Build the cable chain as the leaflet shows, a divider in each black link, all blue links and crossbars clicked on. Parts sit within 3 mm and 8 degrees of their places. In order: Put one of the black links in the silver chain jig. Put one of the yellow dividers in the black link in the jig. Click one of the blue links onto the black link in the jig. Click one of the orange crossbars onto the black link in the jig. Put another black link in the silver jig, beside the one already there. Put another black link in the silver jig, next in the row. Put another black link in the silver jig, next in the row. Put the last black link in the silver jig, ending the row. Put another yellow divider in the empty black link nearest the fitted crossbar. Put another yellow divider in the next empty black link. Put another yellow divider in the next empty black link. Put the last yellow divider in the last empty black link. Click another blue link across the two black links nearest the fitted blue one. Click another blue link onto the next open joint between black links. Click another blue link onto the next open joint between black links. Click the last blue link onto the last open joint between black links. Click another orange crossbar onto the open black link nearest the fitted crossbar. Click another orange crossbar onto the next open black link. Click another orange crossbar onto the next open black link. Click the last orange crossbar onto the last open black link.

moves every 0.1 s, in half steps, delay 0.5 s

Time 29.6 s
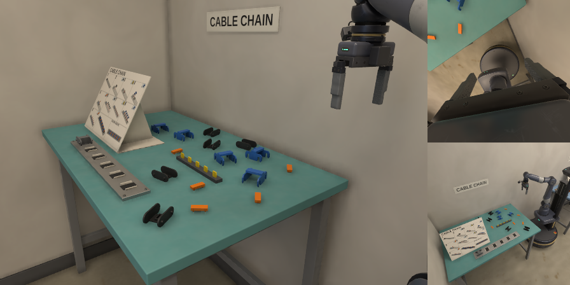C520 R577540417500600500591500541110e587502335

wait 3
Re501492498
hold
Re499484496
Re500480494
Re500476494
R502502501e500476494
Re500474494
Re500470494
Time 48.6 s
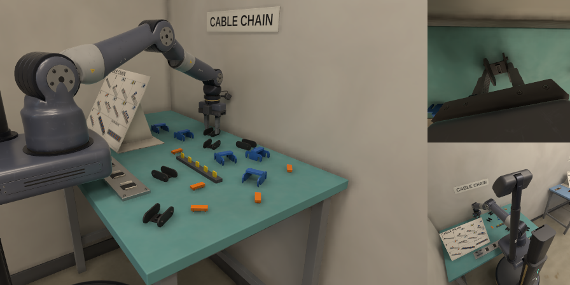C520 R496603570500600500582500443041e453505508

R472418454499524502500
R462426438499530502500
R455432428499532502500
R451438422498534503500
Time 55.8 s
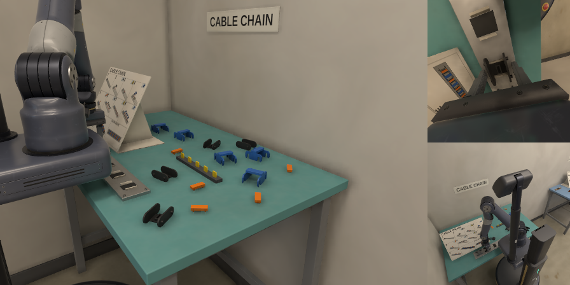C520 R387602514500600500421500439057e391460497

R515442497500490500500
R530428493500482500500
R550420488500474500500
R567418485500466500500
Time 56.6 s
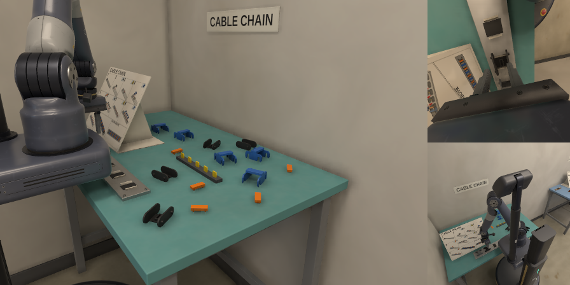C520 R392585514500600500427500432030e398447477

R579478472500462497500
R580494471500462497500
R580508468498462499500
R580520465498462499500
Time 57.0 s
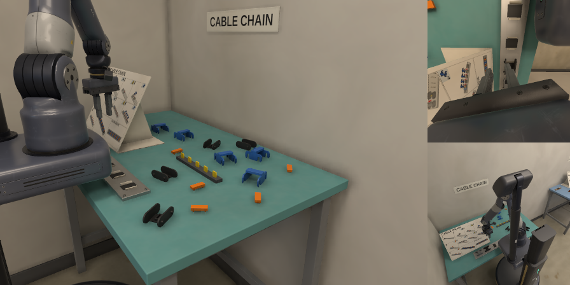C520 R410567510499600500451500413029e404440460

R578526464498462499500
R577530466501462498500
R577530466501462498500
R577532466498462499500
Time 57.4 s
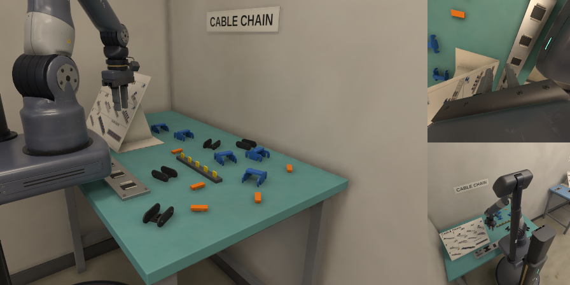C520 R426565504499600500475500403029e409439455

R579534470498462499500
R581536474500462497500
R581538479500462497500
R581542484498462499500
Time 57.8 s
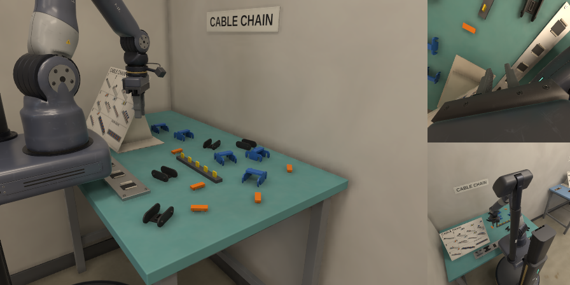C520 R442570497499600501503501400029e417441458

R580548488500464500500
R573550490501466498500
R556550493500474497500
R535544497500482497500
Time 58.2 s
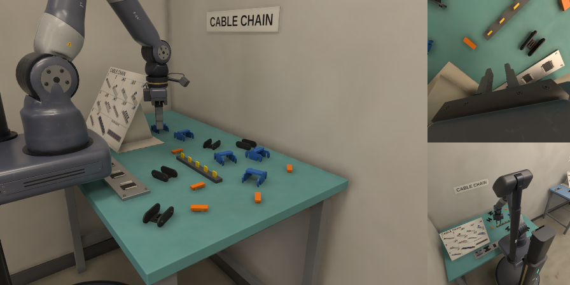C520 R462579491499600500535500407029e431446463

R517534498500490500500
R504520498
R500510500
R498504499
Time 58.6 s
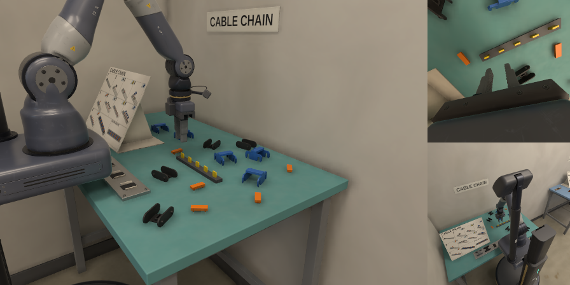C520 R477589489500600500557500418029e446455467

hold
hold
R500500500
hold
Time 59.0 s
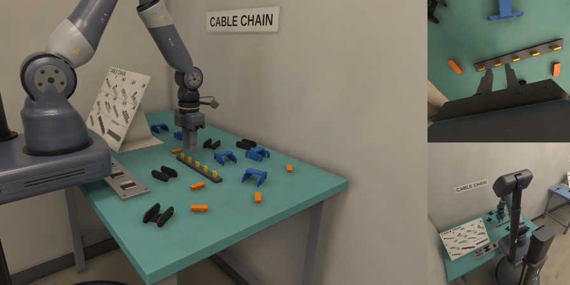C520 R480595488499600500561500421029e451459469

hold
hold
hold
hold
hold
